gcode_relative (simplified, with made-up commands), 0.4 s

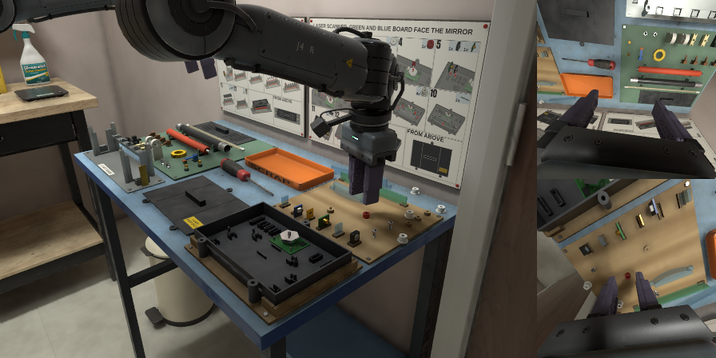R 388 -270 56, 0 1 -100, 27 96 1, 33. L 324 170 235, 19 -2 -98, 12 99 0, 94. Base. Camera -147 -679 385, 56 72 -41, 78 -62 -3

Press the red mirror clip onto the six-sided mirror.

T1 G91 G1 X10.4 Y-1.7 Z-2.3
